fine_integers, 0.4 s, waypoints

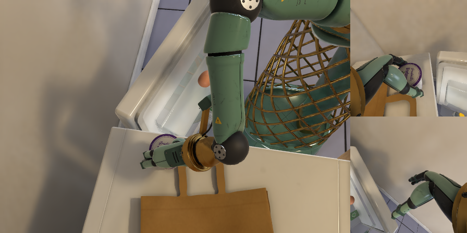R 359 6 1091, 0 0 -100, 100 0 0, 81, tips 13 -10 103, 18 89 104, 3 89 105. L 372 435 902, 22 -37 -90, -86 -52 0, 68, tips 13 1 104, 18 -79 105, 4 -81 105. Camera 254 611 1518, 17 -38 -91, -98 -18 -10
35890,636,109131,-22203,-22220,25,8060,1259,-1024,10333,1784,8896,10429,338,8945,10527,37204,43472,90229,24982,-14057,5643,6846,1297,104,10442,1767,-7943,10532,352,-8061,10519

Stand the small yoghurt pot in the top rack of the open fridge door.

35874,591,109152,-22197,-22220,12,8060,1259,-1023,10334,1785,8896,10429,338,8945,10527,37317,43401,90190,24983,-14058,5645,5320,1301,-967,10432,1772,-7189,10532,355,-7344,10519
